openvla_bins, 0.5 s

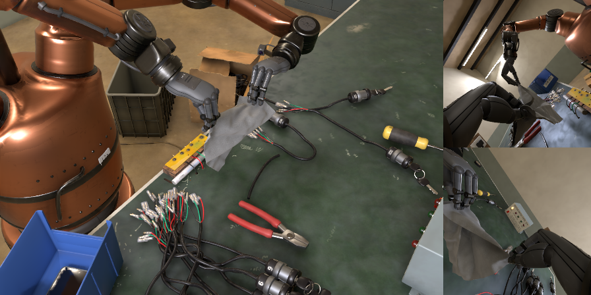R -24 -52 875, 20 75 63, 90 12 -43, 0, tips 10 36 105, 14 43 106, 3 39 105, -10 38 102. L 69 -110 1004, -37 92 10, 45 8 89, 0, tips 11 -33 105, 15 -44 106, 4 -42 106, -10 -38 102. Camera 755, -5 -72 -69

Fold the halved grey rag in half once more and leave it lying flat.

127 128 129 130 123 132 0 128 128 128 128 128 128 128 128 128 128 128 128 128 128 128 128 128 128 0 128 128 128 128 128 128 128 128 128 128 128 128
